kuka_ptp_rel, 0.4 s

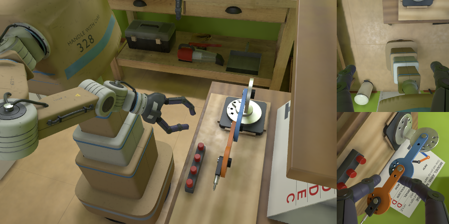R joints 103 53 -121 131 -20 -48 95, 479 -197 170, 78 32 -54, 32 53 79, 31, tips 0 -29 145, 0 19 144. L joints 149 -4 -129 74 -72 66 -114, 392 118 363, 0 0 -100, 0 -100 0, 126, tips 0 75 146, 0 -74 147. Torso joints 526. Base. Camera 632 -709 788, -26 62 -74, 95 29 -9

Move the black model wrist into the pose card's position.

R: PTP_REL {A1 -24.05, A2 -0.09, A3 -0.33, A4 -7.53, A5 54.26, A6 -0.76, A7 -39.27}
R: GRIP(39.6)
R: SET_thumb({thumb_x 0.0, thumb_y 0.8, thumb_z 0.8})
R: SET_index({index_x 0.0, index_y 3.5, index_z 0.5})
L: PTP_REL {A1 -0.02, A2 0.08, A3 -0.03, A4 0.03, A5 0.02, A6 -0.03, A7 -0.04}
